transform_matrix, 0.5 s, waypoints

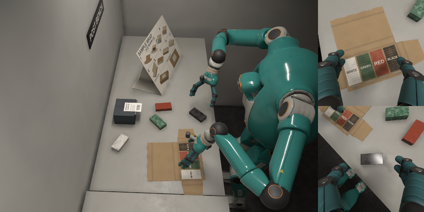R 353 -18 111, 21 46 -87, 80 -58 -11, 112, tips 0 -65 145, 12 64 147, -12 64 147. L 397 298 71, 47 -5 -88, -15 -99 -2, 124, tips 0 71 145, 12 -70 147, -12 -70 147. Base. Camera 421 989 1141, 11 -66 -74, -99 -17 1
right matrix: 0.556 0.805 0.209 0.353 0.673 -0.583 0.455 -0.018 0.488 -0.112 -0.865 0.111; gripper: 0.112; thumb: 0.000 -0.065 0.145; index: 0.012 0.064 0.147; middle: -0.012 0.064 0.147
left matrix: 0.870 -0.150 0.470 0.397 -0.142 -0.988 -0.054 0.298 0.473 -0.020 -0.881 0.071; gripper: 0.124; thumb: 0.000 0.071 0.145; index: 0.012 -0.070 0.147; middle: -0.012 -0.070 0.147
base: 0.000 0.000 0.000

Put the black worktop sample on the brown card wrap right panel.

right matrix: 0.532 0.802 0.273 0.347 0.706 -0.598 0.381 -0.013 0.468 -0.010 -0.884 0.074
left matrix: 0.873 -0.151 0.464 0.394 -0.153 -0.988 -0.032 0.299 0.463 -0.043 -0.885 0.065; thumb: 0.000 0.071 0.146; middle: -0.012 -0.071 0.147
